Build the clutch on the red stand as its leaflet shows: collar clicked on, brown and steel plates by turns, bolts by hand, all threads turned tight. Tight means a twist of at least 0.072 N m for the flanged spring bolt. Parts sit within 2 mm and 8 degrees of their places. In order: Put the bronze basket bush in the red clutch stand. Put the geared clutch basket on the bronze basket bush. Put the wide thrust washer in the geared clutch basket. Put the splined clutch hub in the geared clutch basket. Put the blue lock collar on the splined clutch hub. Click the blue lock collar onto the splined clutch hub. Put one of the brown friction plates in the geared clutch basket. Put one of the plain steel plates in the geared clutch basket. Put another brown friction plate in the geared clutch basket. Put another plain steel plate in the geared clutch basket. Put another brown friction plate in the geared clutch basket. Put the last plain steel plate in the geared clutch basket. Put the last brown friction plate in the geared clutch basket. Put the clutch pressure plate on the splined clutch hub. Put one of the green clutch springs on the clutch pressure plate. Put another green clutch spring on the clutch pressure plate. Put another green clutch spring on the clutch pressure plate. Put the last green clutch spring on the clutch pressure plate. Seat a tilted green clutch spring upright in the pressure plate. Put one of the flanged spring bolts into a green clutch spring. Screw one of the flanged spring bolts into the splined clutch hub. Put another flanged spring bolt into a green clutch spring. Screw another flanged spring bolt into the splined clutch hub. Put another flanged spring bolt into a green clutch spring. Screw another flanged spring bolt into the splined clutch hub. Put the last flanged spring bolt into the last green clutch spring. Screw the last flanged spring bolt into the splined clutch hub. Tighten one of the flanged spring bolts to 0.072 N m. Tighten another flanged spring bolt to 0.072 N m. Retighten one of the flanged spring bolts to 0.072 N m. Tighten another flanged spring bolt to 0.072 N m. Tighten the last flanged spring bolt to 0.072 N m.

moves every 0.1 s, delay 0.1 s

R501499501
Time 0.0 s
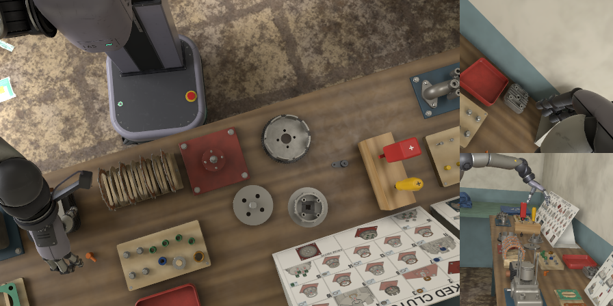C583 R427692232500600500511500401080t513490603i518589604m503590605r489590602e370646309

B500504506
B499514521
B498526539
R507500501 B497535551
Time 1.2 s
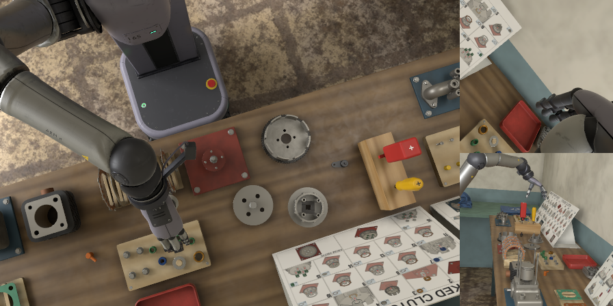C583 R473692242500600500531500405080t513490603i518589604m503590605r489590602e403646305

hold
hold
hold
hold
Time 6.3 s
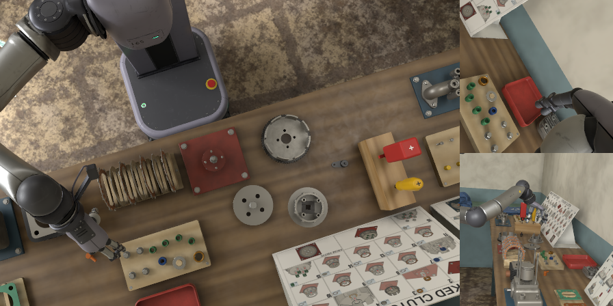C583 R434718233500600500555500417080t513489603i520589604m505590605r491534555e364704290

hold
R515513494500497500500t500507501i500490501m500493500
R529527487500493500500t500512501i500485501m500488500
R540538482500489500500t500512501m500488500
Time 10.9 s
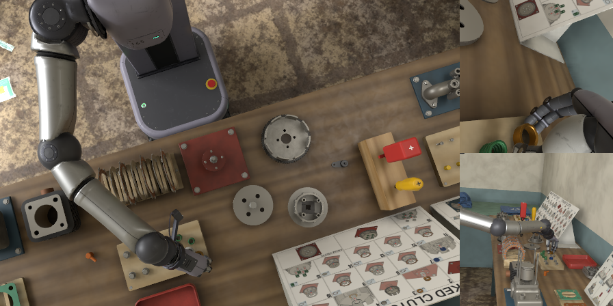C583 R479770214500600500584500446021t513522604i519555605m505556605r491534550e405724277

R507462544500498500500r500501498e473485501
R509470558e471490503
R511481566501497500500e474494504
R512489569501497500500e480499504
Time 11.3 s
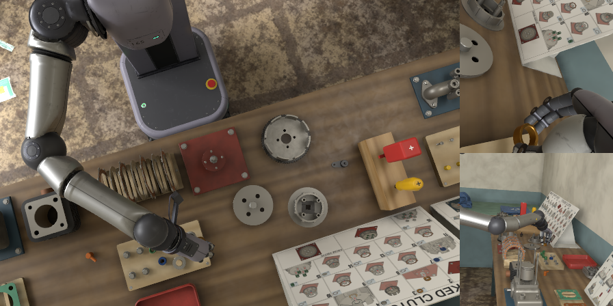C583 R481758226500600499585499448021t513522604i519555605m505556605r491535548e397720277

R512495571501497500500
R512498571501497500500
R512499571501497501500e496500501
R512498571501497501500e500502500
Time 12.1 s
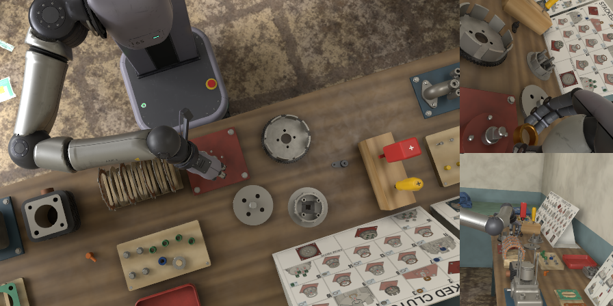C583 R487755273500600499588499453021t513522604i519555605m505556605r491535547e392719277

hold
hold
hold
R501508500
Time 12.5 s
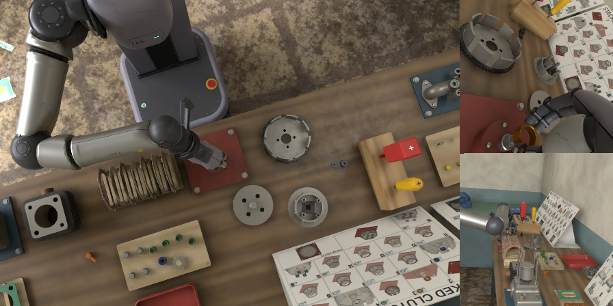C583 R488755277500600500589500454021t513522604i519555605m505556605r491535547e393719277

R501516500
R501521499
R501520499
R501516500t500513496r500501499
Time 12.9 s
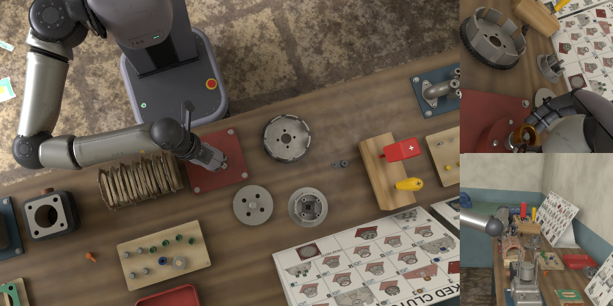C583 R488760277500600500589500454021t513522604i519555605m505556605r491535547e393721278

R501513501
R501510501
R501508501
R501506501
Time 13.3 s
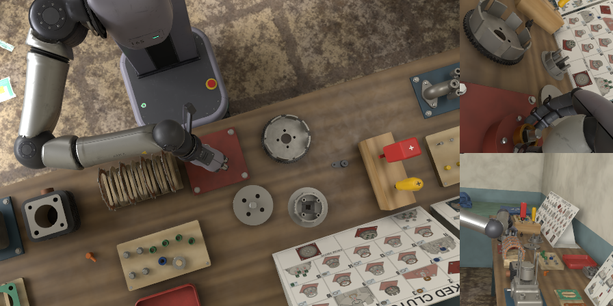C583 R488765277500600500589500454021t512522604i519555605m505556605r491536546e392723278

hold
hold
R500500501
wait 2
Rt500507499i500497500m500496499
Rt500499500i500499500m500499500
Rt500498500i500501500m500501500
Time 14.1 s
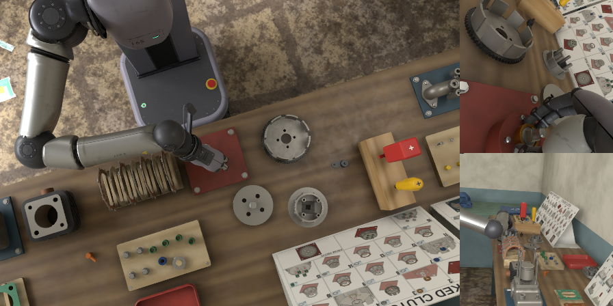C583 R488766277500600500589500454023t512520604i520555605m505556605r491536546e392724278

Rt500498500i500503500m500503500
Rt500497500i500504500m500504500
Rt500497500i500504500m500504500
Rt500498500
Ri500503500m500503500r500499503
Rr500498505
Ri500502500r500498506
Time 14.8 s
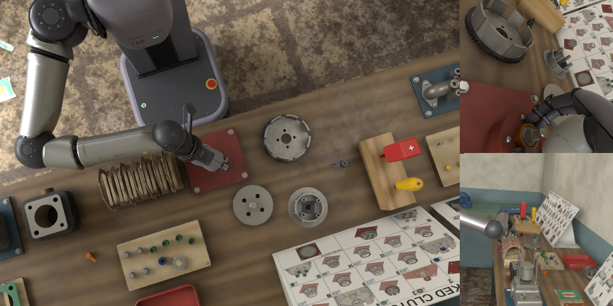C583 R488766277500600500589500454032t512517604i520561605m505562605r491536548e392724278

R501492501r500498505
R501479501t501499500m501500500r500499504e500493498
R501468501r500500503e501487497
R500462501e501484497
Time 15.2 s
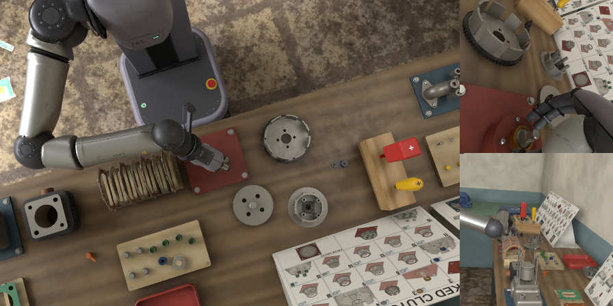C583 R488762277500600500589500454033t512516604i520562605m505563605r491533554e393722278

R500467501e503486498
R501479501
hold
hold
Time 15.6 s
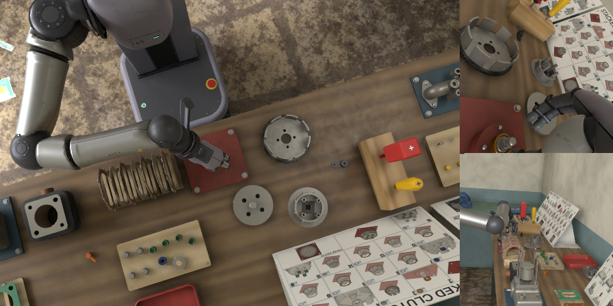C583 R488752277500600500589500454034t513516604i520562605m506563605r491534555e393718277

R500499500
hold
Ri500501500
Rt500497501i500504501m500502500r500499501
Rt499489502i500513502m499508501r500499512
Rt500480500i499521500m499518501r499507532
Rt500478498i498521498m498523500r498537545
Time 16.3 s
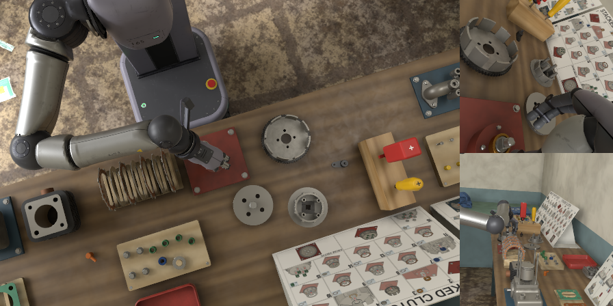C583 R488752277500600500589500454041t513513605i520567606m506565606r491533558e393718277

Rt500483497i498515497m498520499r498552536
Rr499546517
Rr500527501
Rr500512498
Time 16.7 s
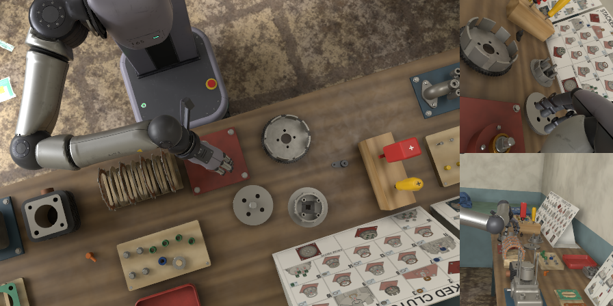C583 R488752277500600500589500454080t512491603i518588604m503588606r489578604e393718277

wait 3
Rr500501500
hold
hold
R501493501t500504501i500496501m500496500r500496500
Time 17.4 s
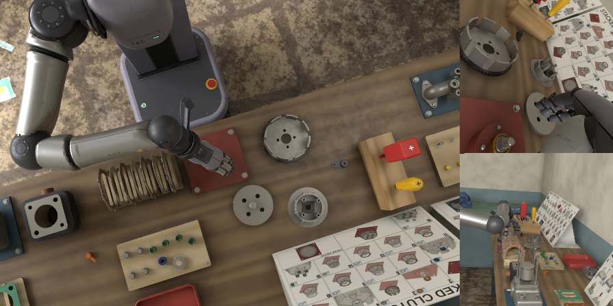C583 R488752277500600500589500454080t512489603i518589604m503590605r489590602e393718277

R501487501
R501487501i500497501
hold
hold
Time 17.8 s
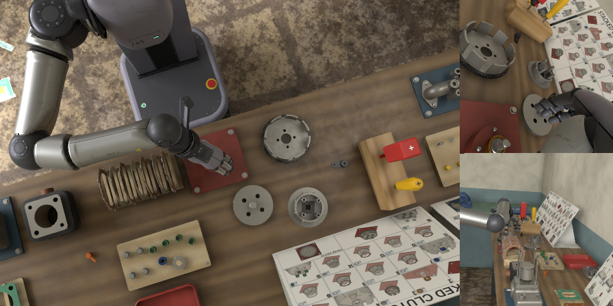C583 R488749277500600500589500454080t512493604i518586605m503586605r489586602e393716277

hold
hold
B500504500
B500516499
R502500501 B500532498
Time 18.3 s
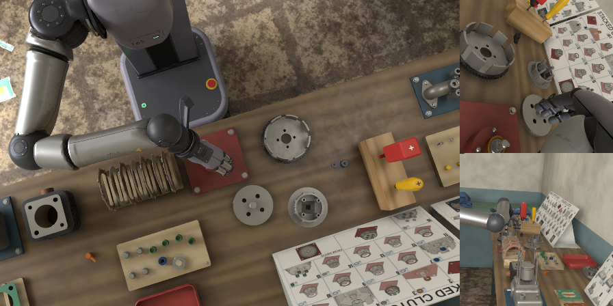C583 R488748277500600500589500454080t512493604i518585605m503586605r489586602e394716277

B499544498
B499549498
B500545498
B500534498
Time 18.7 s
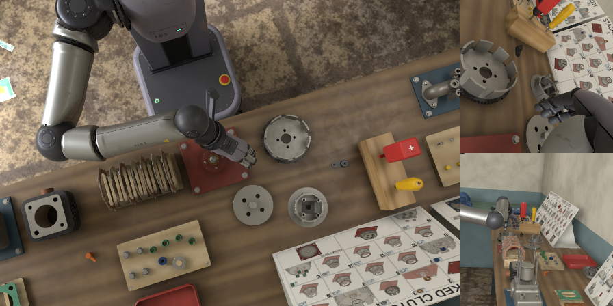C583 R505749282500600500589500454080t512493604i518585605m503586605r489586602e410716283

B500517499
hold
hold
hold
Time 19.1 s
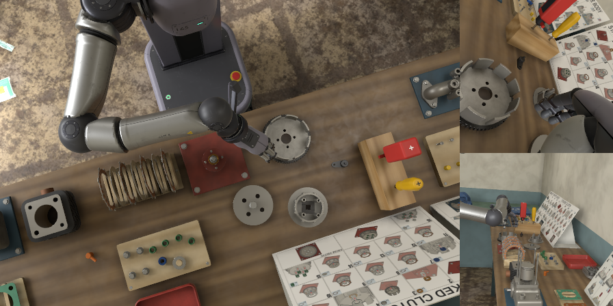C583 R513749285500600500588500453080t512493604i518585605m503586605r489586602e418716286

hold
hold
hold
hold
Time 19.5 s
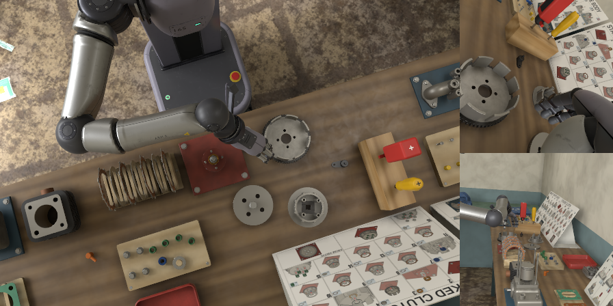C583 R512749285500600500588500453080t512493604i518585605m503586605r489586602e418716286

R518502502503505505500t500508501i500494500m500494500r500494500
R537504503506511510500t500514501i500488500m500488500r500488500
R552505504509515513500t500514501i500488500m500488500r500488500e574491495
R555506504509516514500t500511500i500489500m500488500r500488500e578494502
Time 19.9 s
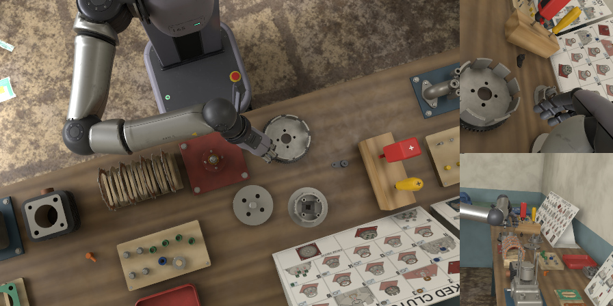C583 R517749285495600503586505449068t512499605i518579606m503581605r489581602e425714284

R553517504510515513500t500510500i500488500m500488500r500488500
R547527504509514511500t500512500i500488500m500488500r500488500
R532526504506510507500t500504500i500495500m500494500r500494500
R517515503t501505499i500498499m500499499r500495500
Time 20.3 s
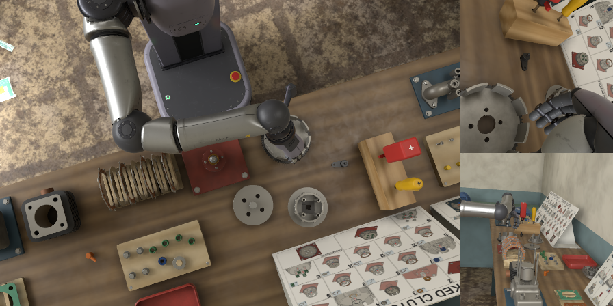C583 R535754287481597517573526436040t512513605i518565606m503566605r489566602e451713287

Rt500502500i500496500m500497500r500497500
R500500501500500500500t500504500m500495500r500496500
Rt500503500
Rt500504500m500499500
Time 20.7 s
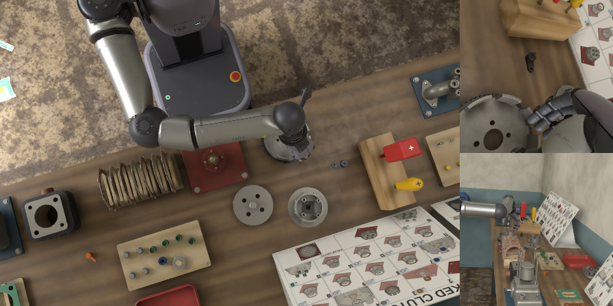C583 R539758287479596520569529434030t513518605i518560605m503561605r489560602e456714289

Rt501510498i500495499m500498499
Rt500501500i500500499m500499500
Ri500501500m500499500
R500500500
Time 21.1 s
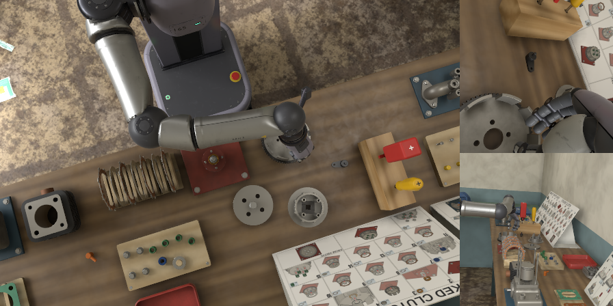C583 R539758287479596520569529434020t513524604i518556605m503558605r489559602e456714289

hold
hold
R509507491500501500500t500499500
R518516483500502500500
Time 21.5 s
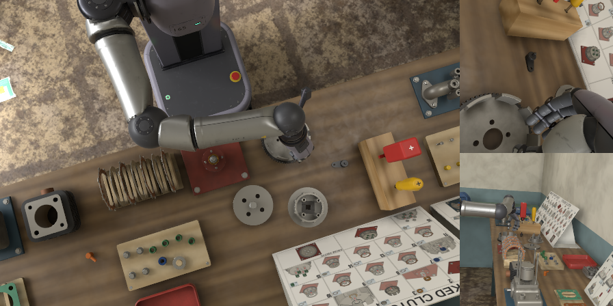C583 R539758287479596520569529434025t513521605i518559605m503558605r489559602e456714289

R522525480500503500500e522512510
R519529484e519516510
R511528491
R505523496
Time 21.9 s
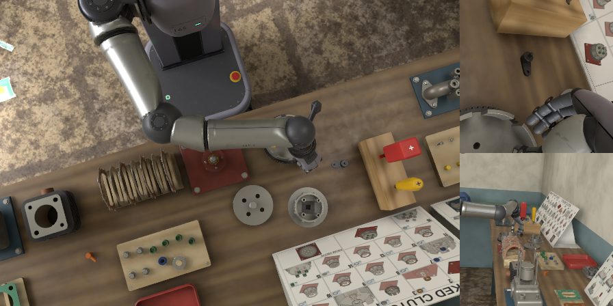C583 R546767281479595521567530432026t513520605i518559605m503558605r489559602e462717292

R501515499
hold
hold
Rt500505500i500496500m500496500r500495500
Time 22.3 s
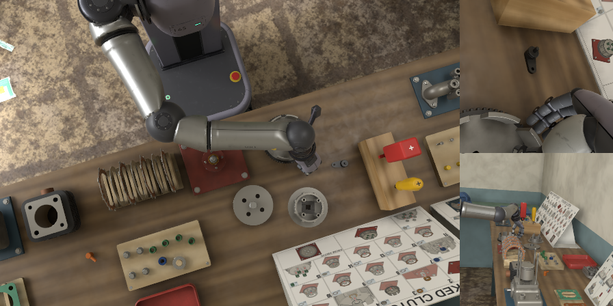C583 R546772280479596521567529432026t513520605i518559605m503558605r489559602e464720293

Ri500495500m500495500
Rt500505500i500495500m500495500r500494500
Rt500505500i500495500m500495500r500494500
Rt500505500i500495500m500495500r500494500
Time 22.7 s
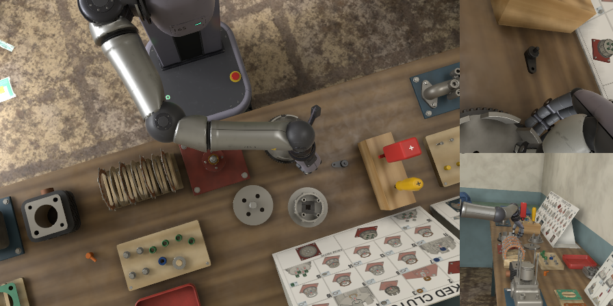C583 R546772280479596521567529432016t513525605i518554605m503554605r489554602e464720293

Rt500505500i500495500m500495500r500494500
Rt500505500i500494500m500495500r500494500
Rt500505500i500494500m500495500r500494500
Rt500505500i500494500m500495500r500495500
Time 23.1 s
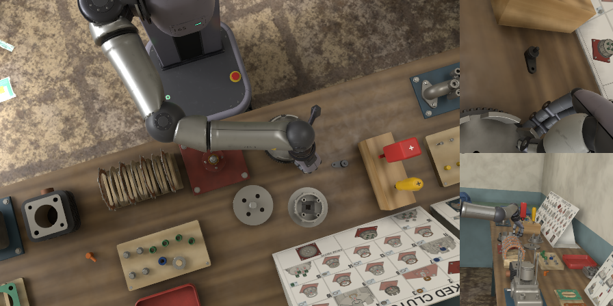C583 R546772280479596521567529432005t513530605i518548606m503548605r489546603e464720293

Rt500505500i500499500m500495500
Rt500507498i500494498m500498499r500496500
R500500502t502520491i499487494m501495497
Rt504531482i498480490m501492494
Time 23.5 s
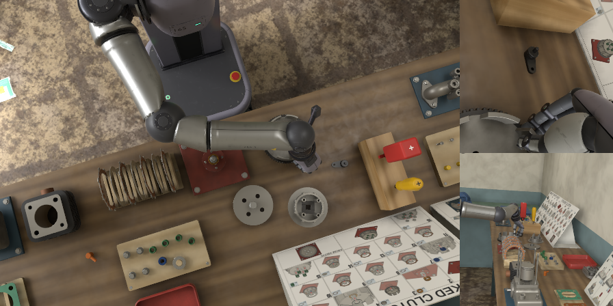C583 R546771280480596521567529432001t513532605i518547606m503545606r489541603e464720293

Rt505532480i498479489m501491494
Rt504532481i498479489m500489494r500499499
hold
Rr501494497
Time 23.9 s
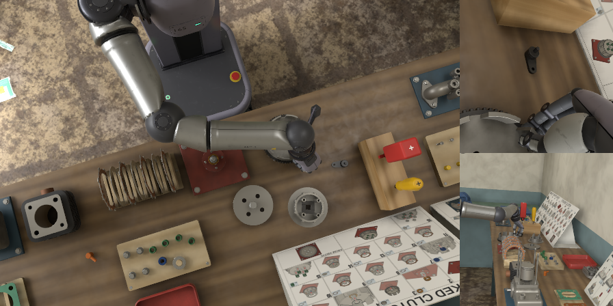C583 R546772280480596521567529432000t513534604i518546606m502544605r489540602e464720293

Rm503491495r501495498
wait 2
R500485501i498479489r501498499
R500470501
R500453501e501478498
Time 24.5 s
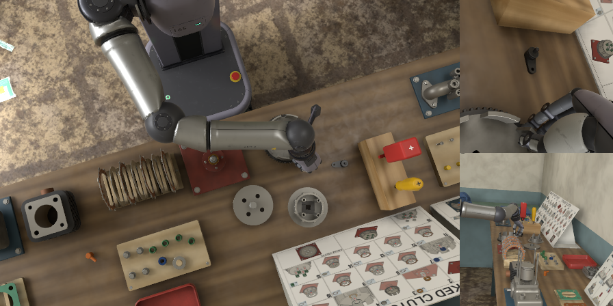C583 R546770280480596521567529432000t514534604i518546606m502544605r489539602e463720292

R500444501e503474499
R500438501e504474501
R500440501
R500457501
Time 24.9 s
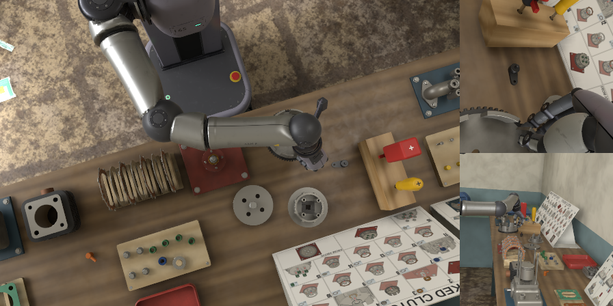C583 R546752280480596520567528432000t514534604i518546606m502544605r489539602e464712292

R499478501
hold
hold
hold
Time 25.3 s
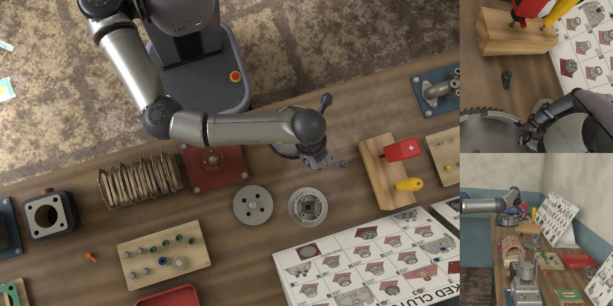C583 R546744280480596520567529432000t514534604i518546606m502544605r489539602e464707292

hold
Rt502532482i497478489m502490495
R500497502501500501500
R499498502
hold
R499498502
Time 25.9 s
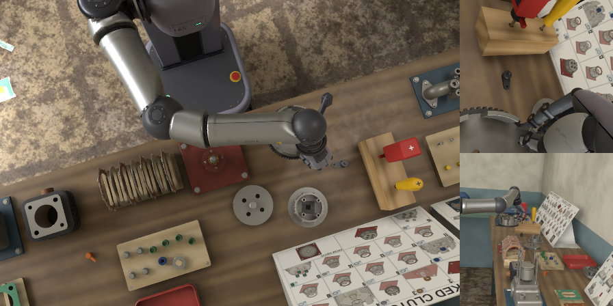C583 R546744280480596520567529432000t514534604i519546606m501544605r489539602e465707292

Ri497477488
hold
Rm503490494
hold
B500495500
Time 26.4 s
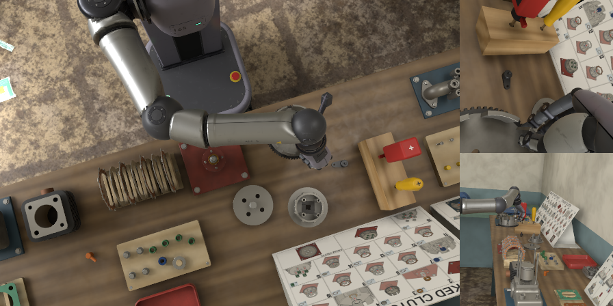C583 R546744280480596521567529432000t514534604i518546606m501544604r489539602e464707292

B500483500
B500468499
B500456498
Rt501532481m503489494 B500452498
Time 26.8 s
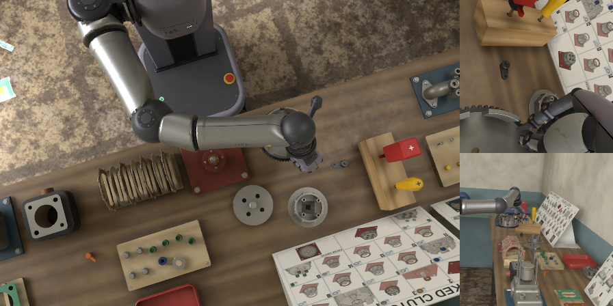C583 R538745278479596520567529432000t514534604i518546606m501544604r490538602e458707290

B500458499
R502498502501500501500 B500472500
Rm499491495 B500488500
hold
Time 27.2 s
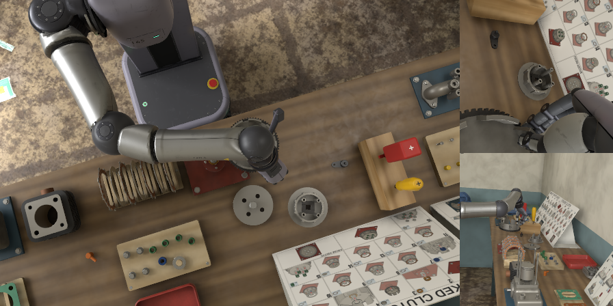C583 R521744272480596521567529432000t514534604i518544606m506545605r489539602e441707285

hold
Rm500489494
hold
hold
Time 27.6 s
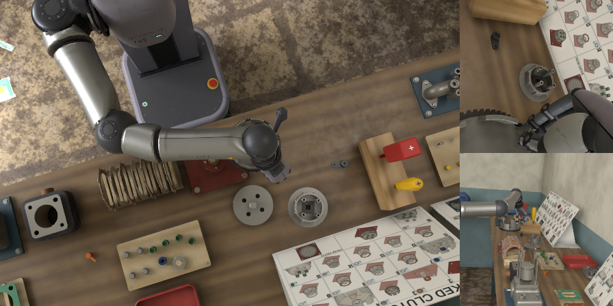C583 R522744272480596521567529432000t513534604i518545606m502544605r489539602e441707285

Rm503489494
hold
hold
R497498501
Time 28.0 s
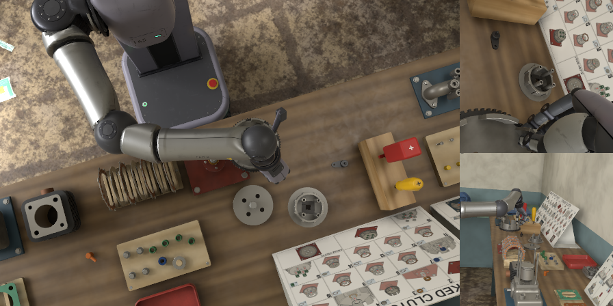C583 R522744272480596521567529432000t513534604i518545606m501544604r489539602e440707285

R484501498501497501500
R470505494501495500500
R458506491501493500500e457511483
R454507490501493500500
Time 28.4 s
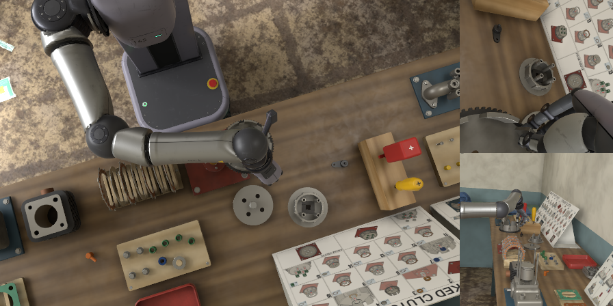C583 R516746271479596520569529434000t513534604i518545606m501543604r489538602e436708283

R454508490501492501500
R457509491500493501500
R470506495501495501500
R484502498t500532481m503489493r500499500
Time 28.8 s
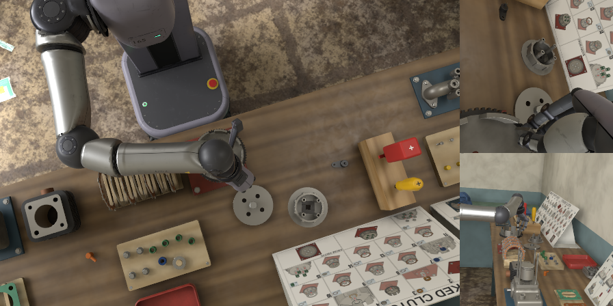C583 R501750267478596518575528440000t513534604i518545606m501543604r489538602e420711278

R496499500501499501500
hold
Ri498478488m500491496r501500500
hold
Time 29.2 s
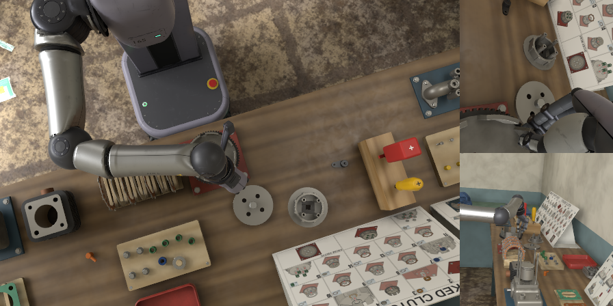C583 R498750266478596518576529441000t513534604i518545606m505545605r489539602e416712277

hold
Rm501489495r500497498
R501496502
hold
